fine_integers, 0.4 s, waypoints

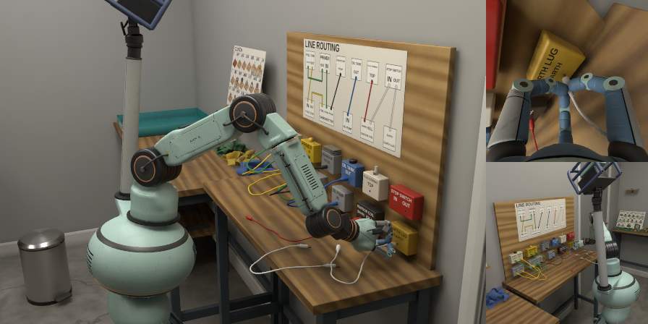R 552 -398 48, 89 7 -45, -45 -3 -89, 6, tips 0 -7 128, 12 4 131, -13 3 132. Base. Camera -290 -1508 714, 33 90 -29, 94 -35 -2
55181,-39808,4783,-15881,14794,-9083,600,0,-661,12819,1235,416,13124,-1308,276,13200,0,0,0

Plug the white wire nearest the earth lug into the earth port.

55368,-39912,4826,-15889,14753,-9146,0,0,-587,12787,95,76,12373,92,176,12300,7,-2,1
